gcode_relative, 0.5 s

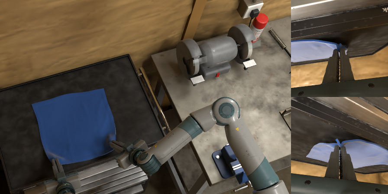R 599 206 1010, 67 25 -70, -34 94 0, 3. L 603 450 1010, 84 -3 -54, 4 100 0, 3. Camera -18 534 2753, 39 -27 -88, -38 -92 12

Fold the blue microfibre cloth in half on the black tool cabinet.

T1 G91 G1 X12.6 Y2.9 Z27.1 A-0.5 B1.0 C0.9 S3.4
T2 G91 G1 X17.8 Y3.5 Z23.7 A0.4 B1.6 C-4.0 S0.0
